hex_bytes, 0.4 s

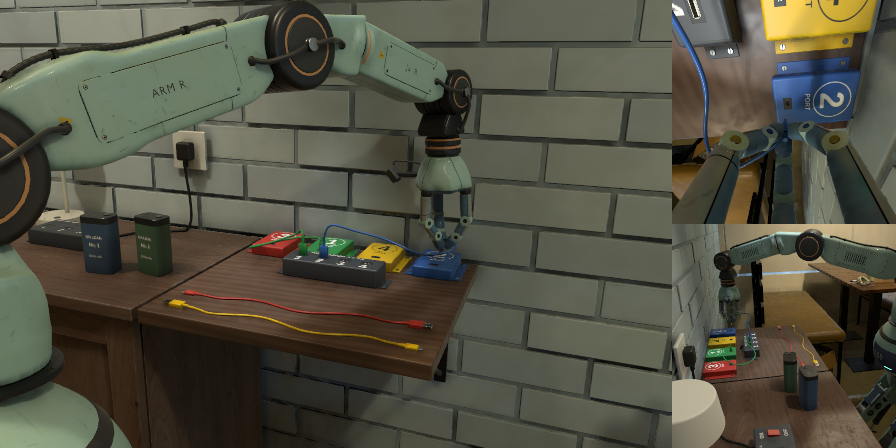R 190 289 967, 6 100 -3, 83 -3 56, 0, tips 0 -7 147, 8 6 146, -6 3 146. Base. Camera 1159, 0 26 97, 100 -1 0

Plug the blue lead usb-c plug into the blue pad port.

88E7E586B7EA817668FFF800800800800800800800800800800800800
